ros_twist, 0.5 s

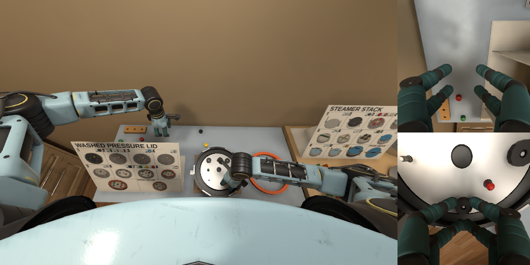R 227 -148 88, -6 -6 -100, 67 -74 0, 15, tips 19 -16 129, 19 15 130, -19 5 127, -19 -5 127. L 461 171 156, 0 0 -100, -100 3 0, 34, tips 18 25 131, 19 -25 131, -19 -25 131, -19 25 131. Base. Head 0 60. Camera 123 2 730, 49 0 -87, 0 -100 0

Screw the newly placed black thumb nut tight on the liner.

right_twist: {linear: {x: -0.004, y: 0.001, z: 0.001}, angular: {x: 0.00, y: -0.01, z: -0.13}}
right_gripper: {position: 0.031}
right_thumb: {thumb_x: 0.000, thumb_y: -0.051, thumb_z: 0.016}
right_index: {index_x: 0.000, index_y: 0.067, index_z: 0.029}
right_middle: {middle_x: 0.000, middle_y: 0.065, middle_z: 0.029}
right_ring: {ring_x: 0.000, ring_y: -0.065, ring_z: 0.029}
left_twist: {linear: {x: -0.002, y: -0.002, z: 0.001}, angular: {x: 0.00, y: 0.00, z: 0.00}}
left_gripper: {position: 0.034}
left_thumb: {thumb_x: 0.000, thumb_y: 0.000, thumb_z: 0.000}
left_index: {index_x: 0.000, index_y: 0.000, index_z: 0.000}
left_middle: {middle_x: 0.000, middle_y: 0.000, middle_z: 0.000}
left_ring: {ring_x: 0.000, ring_y: 0.000, ring_z: 0.000}
cmd_vel: {linear: {x: 0.000, y: 0.000}, angular: {z: 0.000}}
head: {pan: 0.00, tilt: 0.00}
